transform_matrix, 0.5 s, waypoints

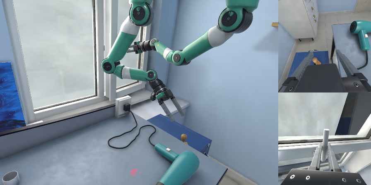R 313 407 437, 14 95 -26, -9 -25 -96, 17. L -84 -45 204, -35 -68 -64, -89 46 0, 80. Base. Camera -799 -34 587, 90 24 -37, 29 -95 8
right matrix: 0.986 -0.086 0.141 0.313 -0.158 -0.251 0.955 0.407 -0.047 -0.964 -0.261 0.437; gripper: 0.017
left matrix: -0.291 -0.890 -0.350 -0.084 -0.572 0.455 -0.683 -0.045 0.767 0.001 -0.641 0.204; gripper: 0.080
base: 0.000 0.000 0.000

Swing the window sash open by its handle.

right matrix: 0.997 -0.058 0.043 0.304 -0.056 -0.250 0.967 0.368 -0.045 -0.967 -0.252 0.439; gripper: 0.010
left matrix: -0.291 -0.890 -0.350 -0.084 -0.572 0.455 -0.682 -0.045 0.767 0.001 -0.642 0.204
